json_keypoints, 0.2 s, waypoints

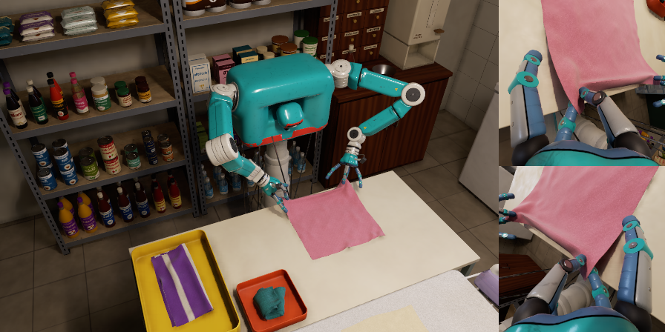R 305 -92 47, 35 63 -69, -29 -63 -72, 0, tips 0 1 123, 76 0 122, 0 9 126, -83 0 119. L 308 189 48, 50 -50 -71, 50 -50 71, 0, tips 0 2 124, 75 0 122, 0 -7 128, -76 0 122. Base. Camera 1444 -677 1307, -72 26 -64, 36 93 -2
{"right": {"points": [263.7, -168.1, 130.4, 308.3, -86.0, 54.5, 302.4, -98.6, 40.0], "thumb": [0.0, 0.6, 123.2], "index": [75.7, 0.0, 121.9], "middle": [0.0, 9.1, 126.2], "ring": [-82.7, 0.0, 119.0]}, "left": {"points": [248.9, 249.5, 133.0, 313.4, 184.2, 55.2, 303.5, 194.3, 41.0], "thumb": [0.0, 2.2, 124.2], "index": [74.7, 0.0, 121.7], "middle": [0.0, -6.6, 127.7], "ring": [-75.6, 0.0, 122.1]}, "base": [0.0, 0.0, 0.000]}

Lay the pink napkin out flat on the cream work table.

{"right": {"points": [266.4, -168.9, 127.7, 311.0, -86.8, 51.7, 305.2, -99.4, 37.3], "thumb": [0.0, 10.0, 117.8], "index": [75.4, 0.0, 122.1], "middle": [0.0, -10.4, 114.8], "ring": [-85.0, 0.0, 117.7]}, "left": {"points": [251.5, 249.7, 130.3, 316.1, 184.4, 52.4, 306.1, 194.5, 38.3], "thumb": [0.0, -8.7, 117.5], "index": [75.7, 0.0, 122.3], "middle": [0.0, 13.6, 116.9], "ring": [-76.7, 0.0, 121.5]}}
